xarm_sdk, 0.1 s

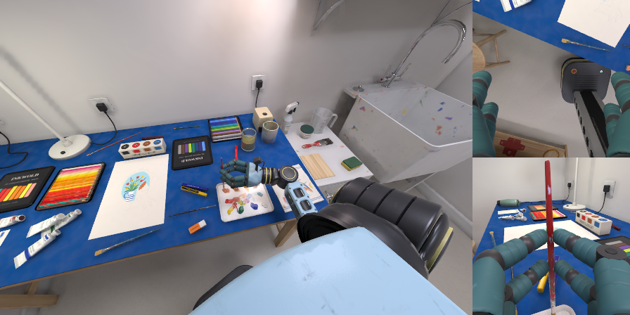R 417 -196 148, 64 77 0, 77 -64 0, 3, tips 19 -10 130, 19 9 131, -19 10 131, -19 -10 131. L 465 328 404, 0 0 -100, 0 -100 0, 112, tips 19 66 131, 19 -66 131, -19 -66 131, -19 66 131. Base. Head -34 49. Camera 117 -43 613, 54 -37 -75, -56 -83 0
right.set_servo_cartesian([417.2, -196.5, 148.3, 178.1, -89.8, 51.9])
right.set_gripper_position(23)
right.move_thumb(18.6, -10.4, 130.1)
right.move_index(18.6, 8.9, 130.7)
right.move_middle(-18.6, 10.2, 131.0)
right.move_ring(-18.6, -9.9, 130.8)
left.set_servo_cartesian([465.2, 328.0, 404.0, 179.9, 0.1, 0.0])
left.set_gripper_position(850)
left.move_thumb(18.6, 66.1, 131.1)
left.move_index(18.6, -66.1, 131.0)
left.move_middle(-18.6, -66.1, 131.0)
left.move_ring(-18.6, 66.1, 131.1)
base.move(0.0, 0.0, 0.0)
head.move(-34.3, 48.8)

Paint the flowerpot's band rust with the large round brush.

right.set_servo_cartesian([417.8, -198.3, 145.9, 178.7, -89.7, 51.3])
right.set_gripper_position(0)
right.move_thumb(18.6, -8.5, 129.7)
right.move_index(18.6, 4.0, 129.0)
right.move_middle(-18.6, 5.9, 129.6)
right.move_ring(-18.6, -5.7, 129.1)
left.set_servo_cartesian([465.3, 327.9, 404.0, 180.0, 0.1, 0.0])
